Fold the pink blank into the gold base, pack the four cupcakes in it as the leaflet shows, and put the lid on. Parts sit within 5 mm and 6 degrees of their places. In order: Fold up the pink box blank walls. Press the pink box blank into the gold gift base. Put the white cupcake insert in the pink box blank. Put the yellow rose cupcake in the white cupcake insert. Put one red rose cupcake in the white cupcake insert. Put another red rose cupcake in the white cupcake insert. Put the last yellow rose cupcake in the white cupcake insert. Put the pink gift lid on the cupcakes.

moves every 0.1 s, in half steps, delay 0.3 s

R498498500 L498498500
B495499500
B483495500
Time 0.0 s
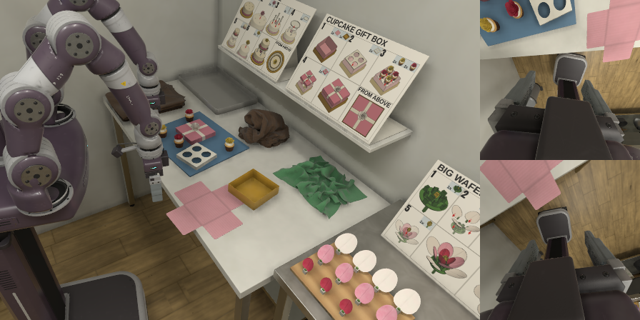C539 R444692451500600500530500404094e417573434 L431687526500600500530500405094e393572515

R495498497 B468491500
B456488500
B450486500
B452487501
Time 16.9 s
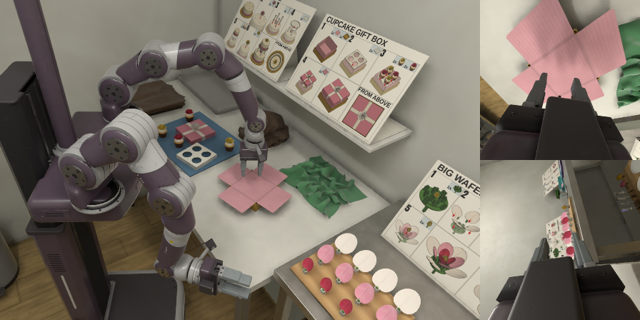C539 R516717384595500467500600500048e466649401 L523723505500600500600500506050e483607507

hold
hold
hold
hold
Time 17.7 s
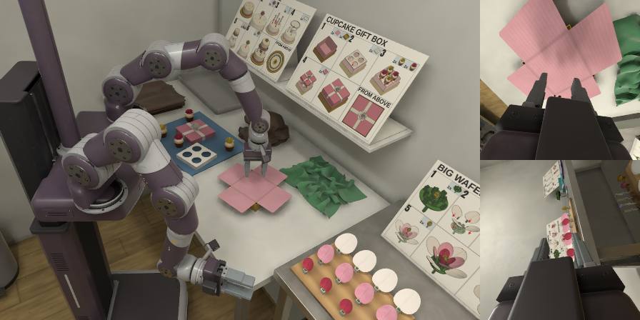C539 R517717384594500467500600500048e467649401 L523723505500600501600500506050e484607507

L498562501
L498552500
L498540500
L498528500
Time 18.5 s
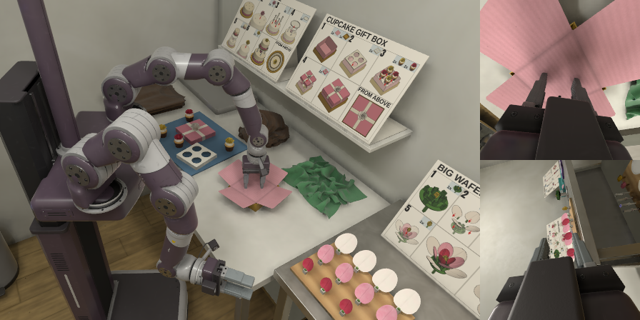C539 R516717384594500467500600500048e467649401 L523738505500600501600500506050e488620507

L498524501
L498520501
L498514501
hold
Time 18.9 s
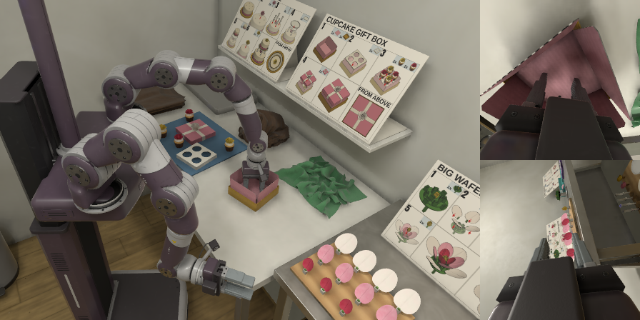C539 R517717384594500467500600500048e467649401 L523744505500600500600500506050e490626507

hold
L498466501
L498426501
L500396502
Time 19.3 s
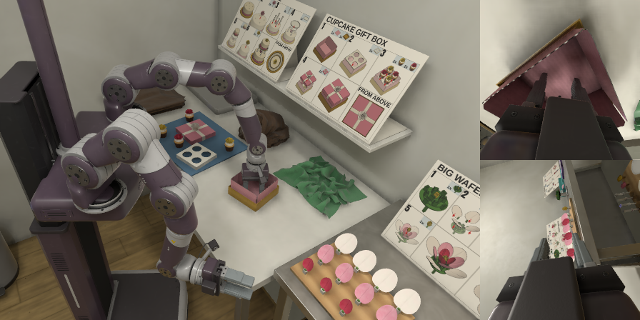C539 R516717384594500467500600500048e467649401 L523746505500600500600500506050e490627507

L495390505
L476406523
L453432542500500502500
L430464562
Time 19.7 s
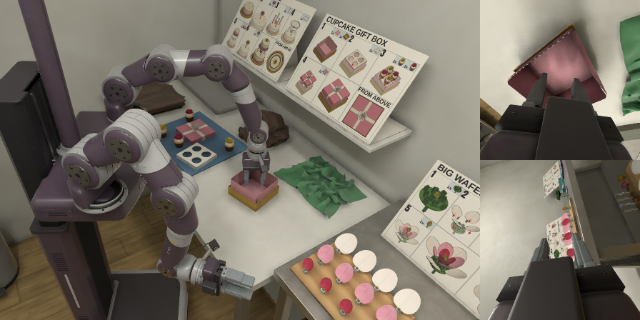C539 R516717384594500467500600500048e467649401 L523728505501600500600499505050e485611508

L417490573500500502518
L412502578
L410502577500498502500
L412502578
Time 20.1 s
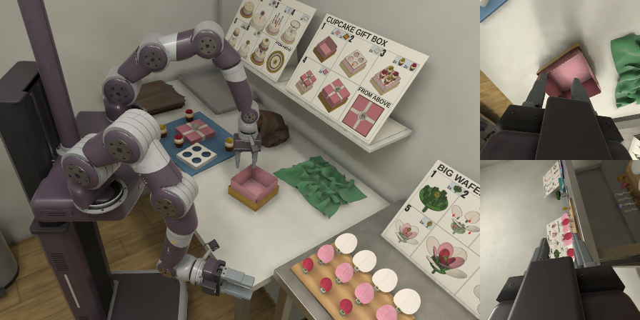C539 R516717384594500467500600500048e467649401 L510719517501600500600499505051e479599515

L412504576
L412506576
L410504575
L408504575
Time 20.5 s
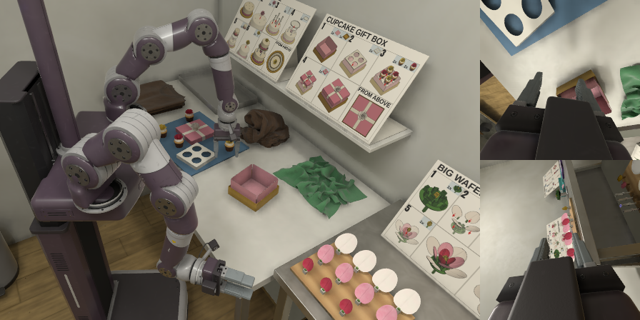C539 R516717384594500467500600500048e467649401 L492720533500600499600500506068e473596528

L411504573
L418504567
L431502556500498500500
L460500532
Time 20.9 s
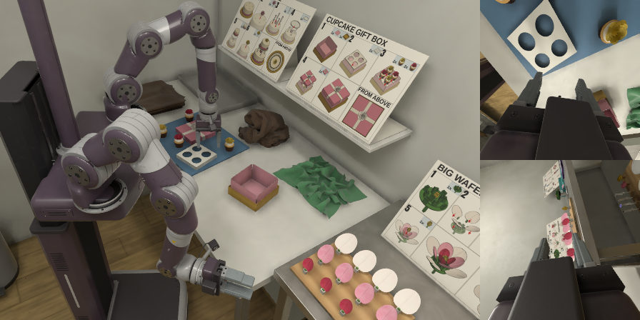C539 R516717384594500467500600500048e467649401 L474721549500600500600500506068e465595543

L485496511
Le480500487
Le483502486
L500498500
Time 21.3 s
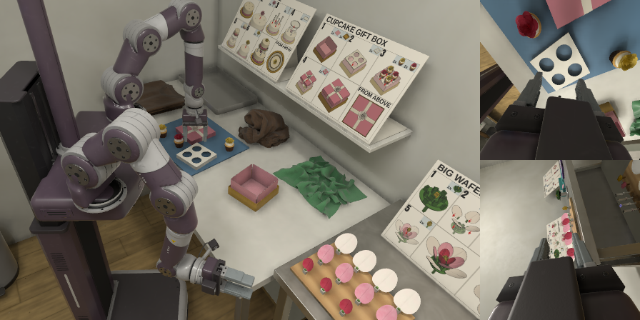C539 R516717384594500467500600500048e467649401 L465722556500600500600500507068e460595551

Le484504488
hold
hold
L500528498e520528513
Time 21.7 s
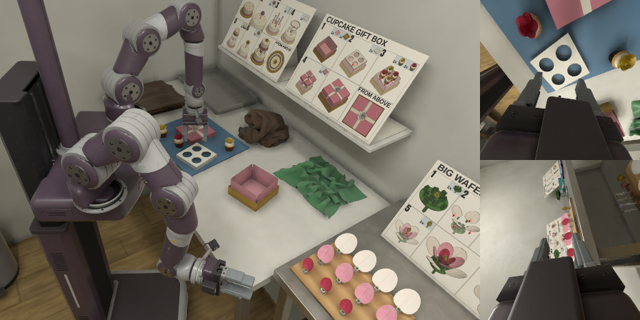C539 R516717384594500467500600500048e467649401 L465722556500600500600500507068e459595551

L501560496e536558521
L501578496e537576525
L500578500502502499500e532580522
L500564500
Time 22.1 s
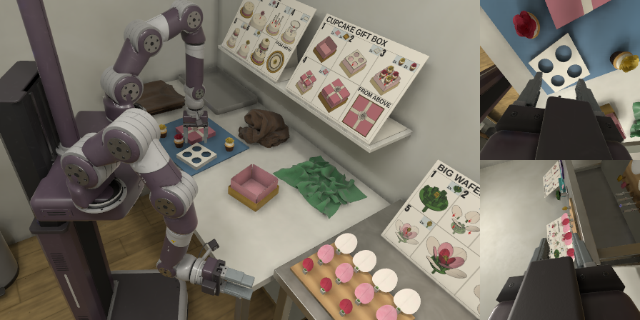C539 R516717384594500467500600500048e467649401 L465726556500600500600500507068e460597552

L500546498500500498493
L499524496
L499510496500500500493
hold
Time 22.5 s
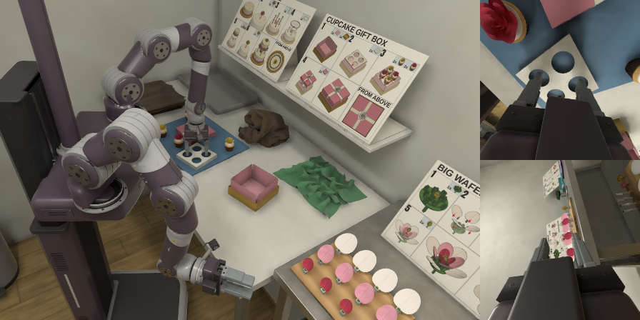C539 R516717384594500467500600500048e467649401 L466742556500600500600500506062e468615557

L500498500500500500493
hold
L498498500500500498493
hold
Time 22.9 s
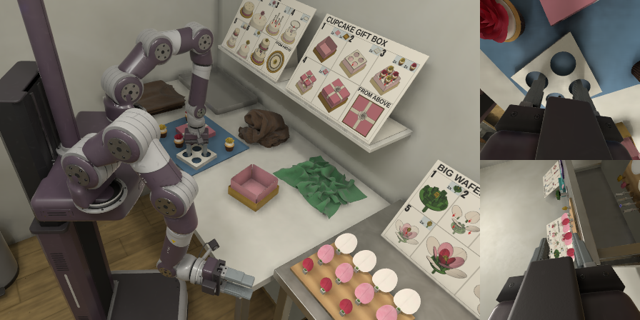C539 R516717384594500467500600500048e467649401 L466744555500600500600500506049e469617557

hold
hold
hold
hold
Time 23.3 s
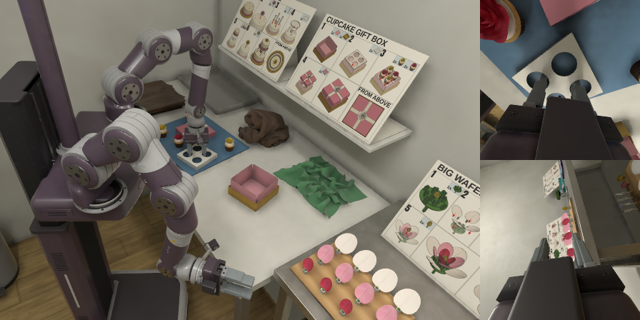C539 R516717384594500467500600500048e467649401 L466743556501600500600499506048e468616558

L499500498
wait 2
L498498500500500500500
hold
L500494500
L500466500
L500432498
L499410498
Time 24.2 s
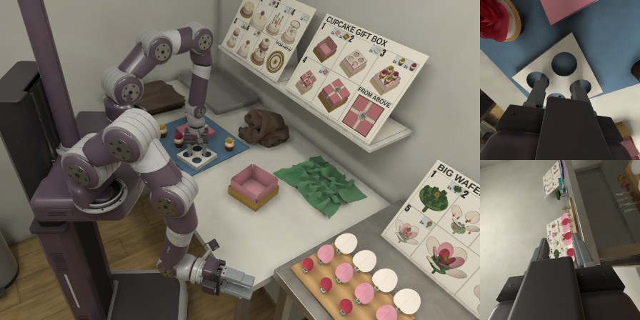C539 R516717384594500467500600500048e467649401 L466743555500600500600500506048e468616557

L504404493
L528424476
L556452456
L573480441
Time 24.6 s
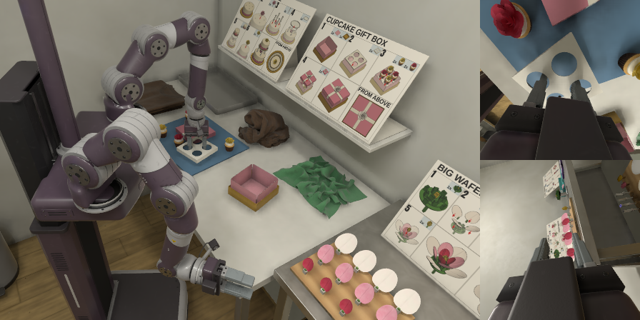C539 R516717384594500467500600500048e467649401 L467729555501600501600499506048e463600552

L581494437
L583500435
L582502433
L580502432
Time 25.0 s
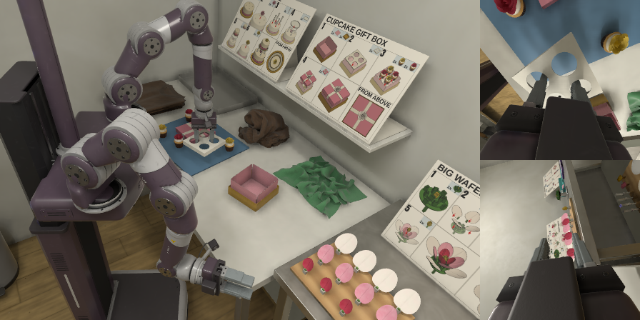C539 R516717384594500467500600500048e467649401 L479721546500600500600500506048e469595538

L580502432
L584502433
L584504433
L584504433
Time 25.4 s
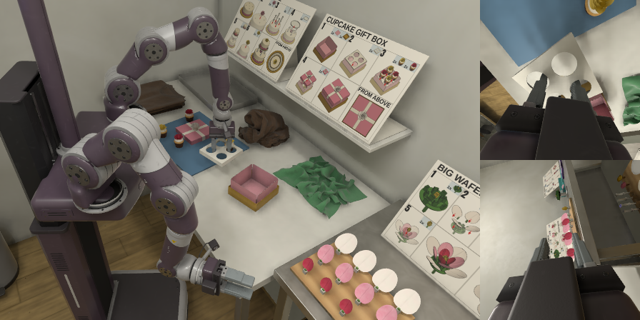C539 R516717384594500467500600500048e467649401 L496721532499600501600501506048e477598525

L580504432
L572502439
L559502450499502498500
L534502471
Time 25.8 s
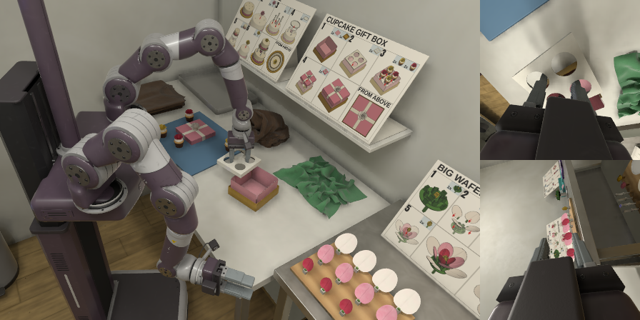C539 R516717384594500467500600500048e467649401 L514722518499600501600501506048e482604515

hold
L500498500
hold
hold
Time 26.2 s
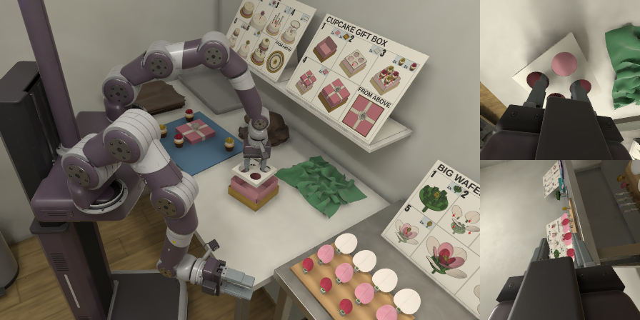C539 R517717384594500467500600500048e467649401 L524723509500600500600500505048e485608510

hold
hold
L498500501
hold
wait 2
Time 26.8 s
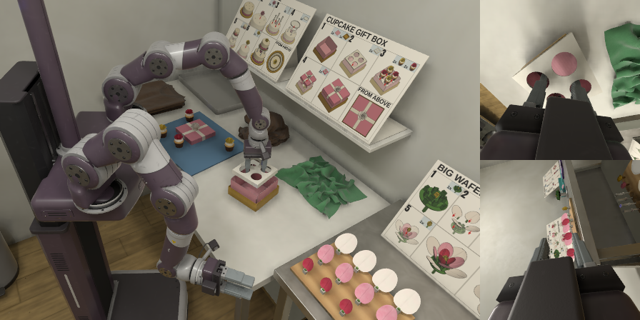C539 R516717384594500467500600500048e467649401 L524723509500600500600500505048e485608510

L498504483
L497510469500498502500
L498518475
L500526490
L499538498
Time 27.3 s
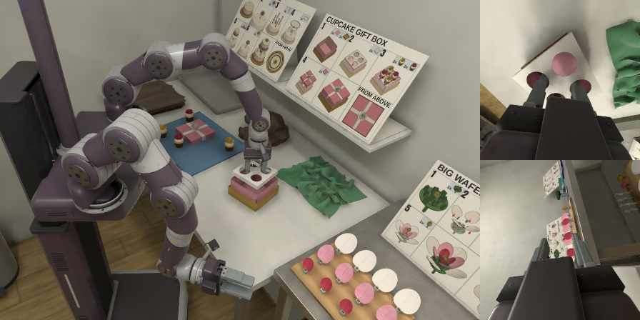C539 R516717384594500467500600500048e467649401 L524725506500600500600500506048e485609508

L498548501
L498558501
L498564501
L496554501
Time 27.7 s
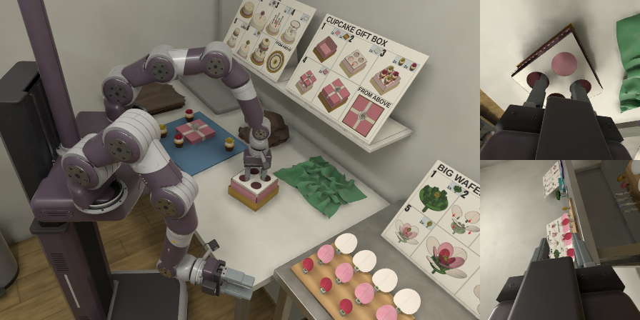C539 R516717384594500467500600500048e467649401 L524733505499600500600501506048e488616507

L498536501500500498515
L498518500500500498514
hold
hold
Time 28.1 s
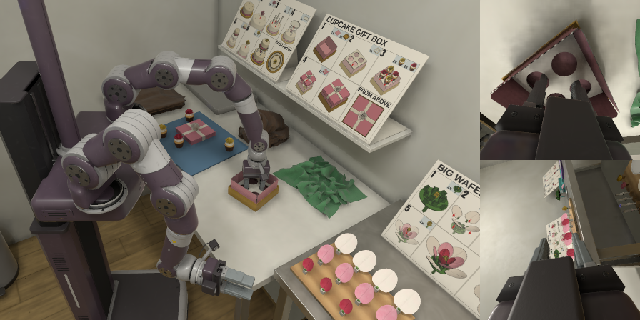C539 R517717384594500467500600500048e467649401 L524743505499600500600501506049e490624507

hold
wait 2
L500466502
L500430502
L498406501
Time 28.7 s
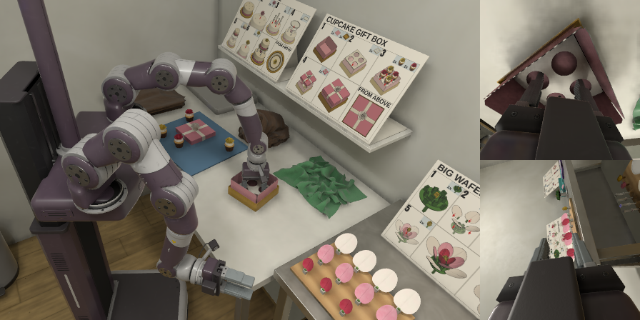C539 R516717384594500467500600500048e467649401 L524745505500600500600500506062e490626507

L495400505
L489408522
L481428547
L472462574
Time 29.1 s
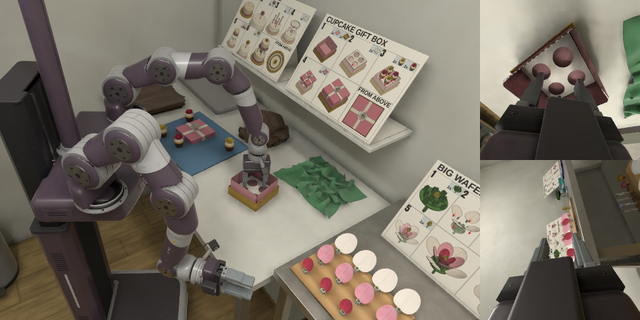C539 R516717384594500467500600500048e467649401 L524730505500600500600500506062e486611507

L466490593500500502493
L462504602
L461504604500500500496
L460504601
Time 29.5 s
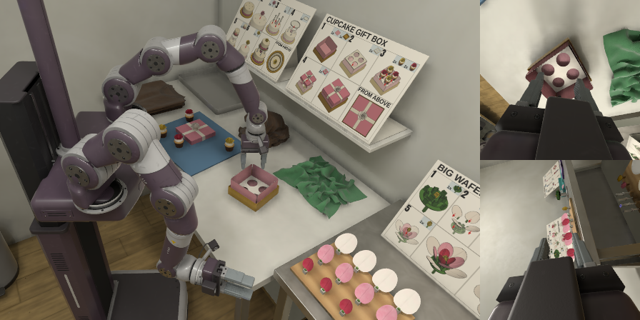C539 R516717384594500467500600500048e467649401 L520718516500600500600500506062e481602517

L460502601
L461502604
L463504606
L464506602
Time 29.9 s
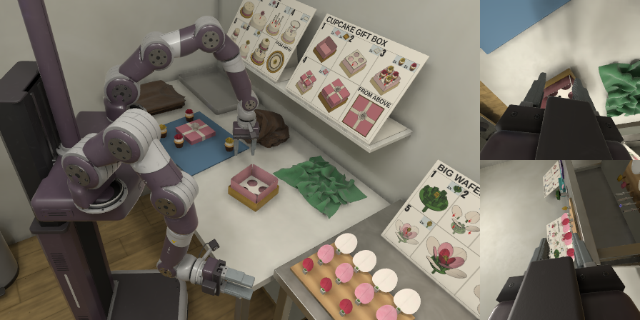C539 R516717384594500467500600500048e467649401 L512720537500600499600500506054e478601531

L465504597
L465502588
L468502575
L479500544
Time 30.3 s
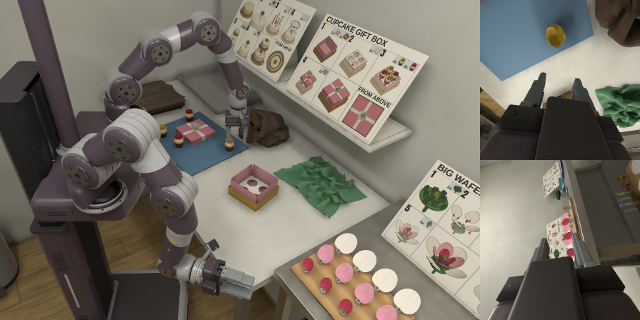C539 R516717384594500467500600500048e467649401 L505721559500600499600500506054e473603545

hold
hold
hold
hold
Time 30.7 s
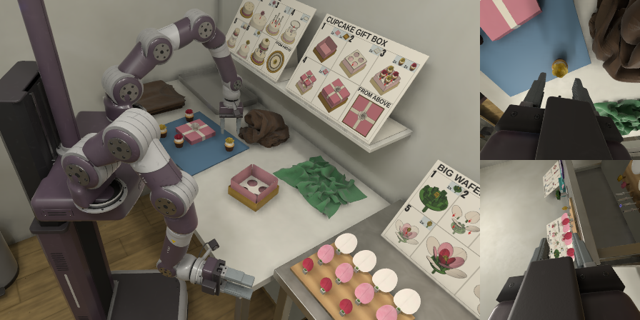C539 R516717384594500467500600500048e467649401 L500721572500600499600500506054e470604552

hold
hold
hold
L499526496502502500500
L500552492
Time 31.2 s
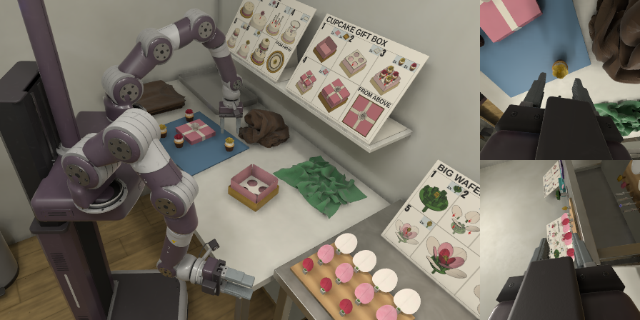C539 R516717384594500467500600500048e467649401 L500721572500600500600500506054e470604551

L499554494
L499538498500500498496
L496520499
L498506500500500498496
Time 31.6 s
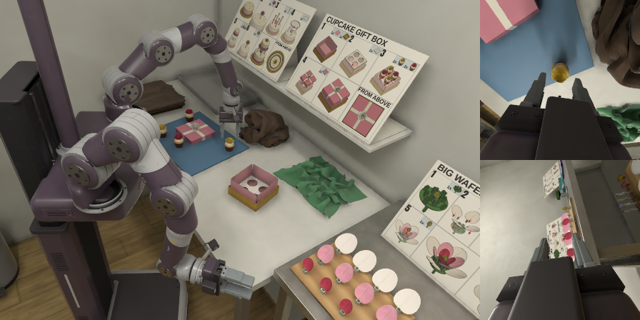C539 R516717384594500467500600500048e467649401 L500729571499600500600501505054e473611552

hold
L499498498500500500496
hold
L498498500500500500496
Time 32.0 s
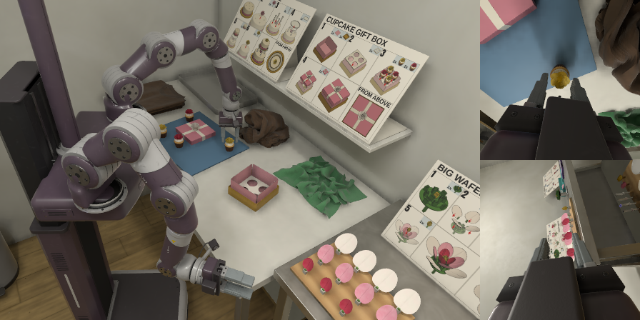C539 R516717384594500467500600500048e467649401 L500732571500600500600500505047e473613553

hold
L498498500500500500496
hold
hold
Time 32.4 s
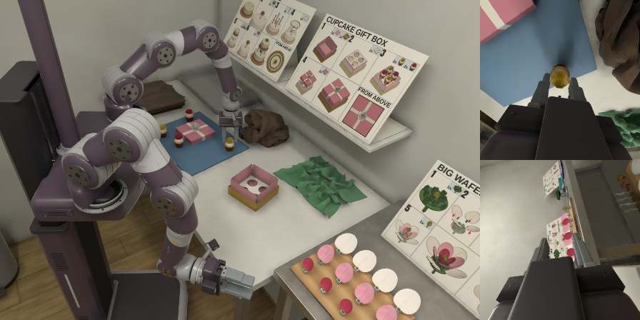C539 R516717384594500467500600500048e467649401 L500732571500600500600500505039e473613553

L499468498
L499436498
L499410498
L498406489
L511426462
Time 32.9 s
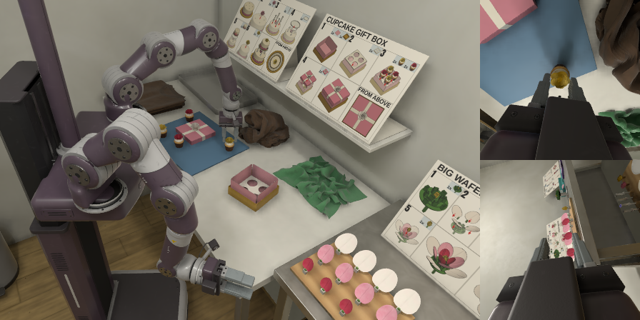C539 R517717384594500467500600500048e467649401 L500728571500600501600500505038e472608551

L526456434
L537482414
L540496407
L539500402
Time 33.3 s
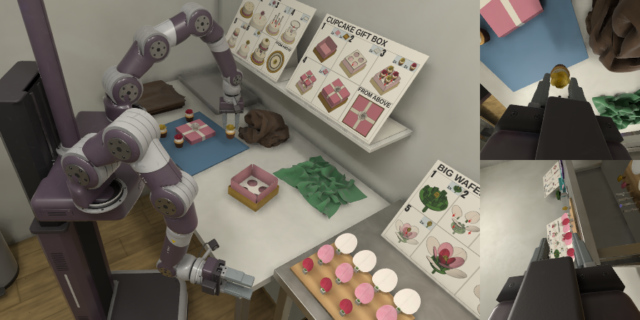C539 R516717384594500467500600500048e467649401 L502712565500600501600500505038e469596544

L538500402
L535498403
L535498405498498500500
L537500404
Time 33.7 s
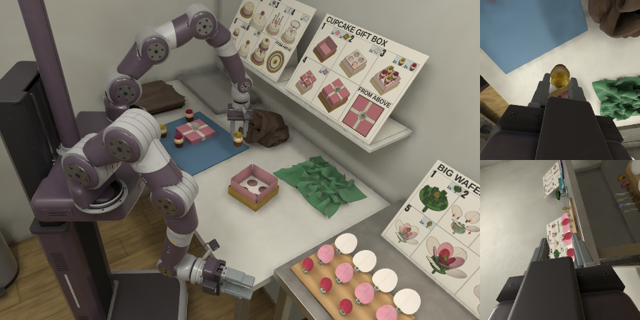C539 R517717384594500467500600500048e467649401 L510711546500600501600500505038e474596531

L539502404
L532502415
L527500430
L514500458
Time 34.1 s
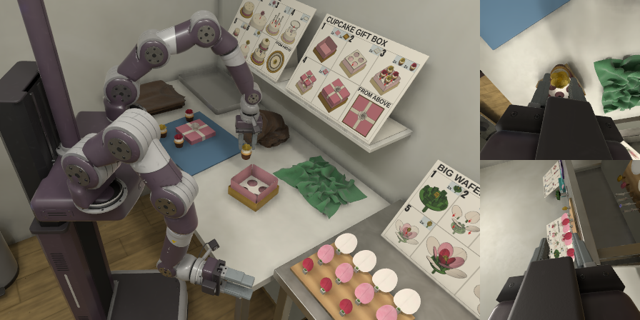C539 R516717384594500467500600500048e467649401 L518712526499600501600501506038e478598519

hold
hold
hold
L500498502
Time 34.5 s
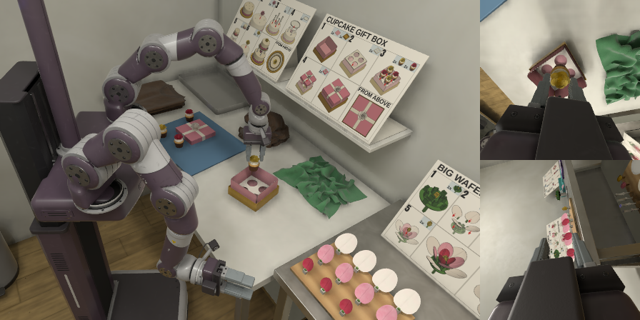C539 R516717384594500467500600500048e467649401 L523712514499600501600501506038e480600513

L500502500
L500518502
L499538504
L499552504500502498500
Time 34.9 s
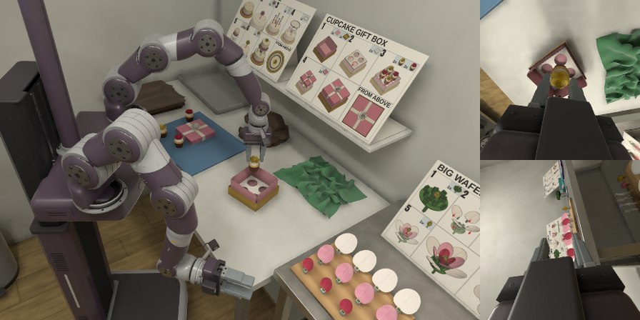C539 R516717384594500467500600500048e467649401 L523712514500600500600500506038e480600513

L500558502
L498560500
L498556500
L496544501
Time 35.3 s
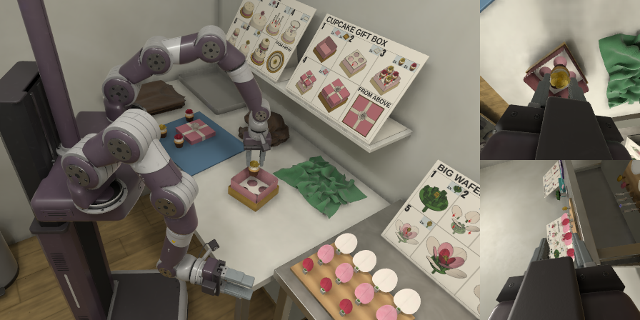C539 R516717384594500467500600500048e467649401 L523721514500600500600500505038e484608513

L498530501500500500515
L498516500500500500507
L498506500500500498496
L498500500
